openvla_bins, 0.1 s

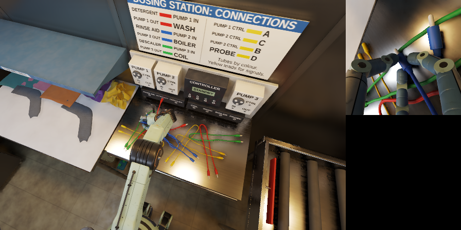R -198 49 1110, -70 15 70, 66 52 55, 19, tips 0 -17 147, 15 7 146, -17 7 146. Base. Camera 1909, -2 -48 -88

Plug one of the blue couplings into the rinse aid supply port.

128 128 129 128 128 128 17 128 130 128 127 128 128 129 127 128 128 128 128
